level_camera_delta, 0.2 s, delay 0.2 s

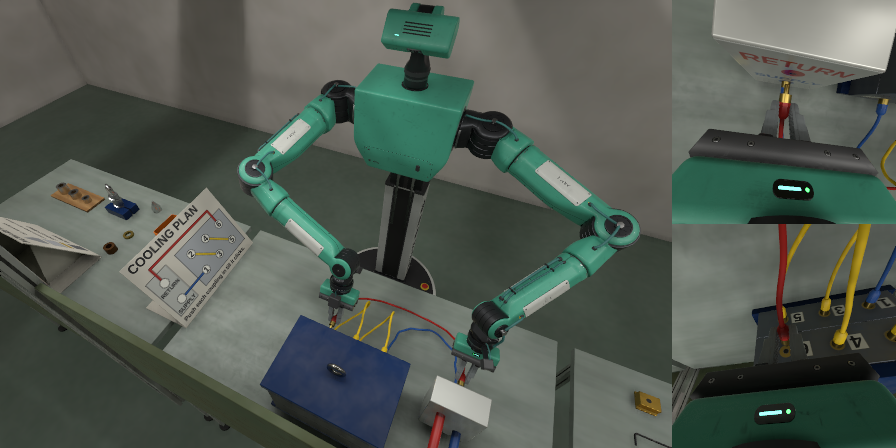R -23 992 494, -16 93 -33, 90 0 -43, 15. L 336 1003 320, -20 91 -37, -90 -1 44, 16. Base. Camera 1138, -1 74 67, 100 2 0

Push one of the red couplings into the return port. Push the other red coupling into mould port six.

R491498491499499500485 L500501499500500500485 B500500500
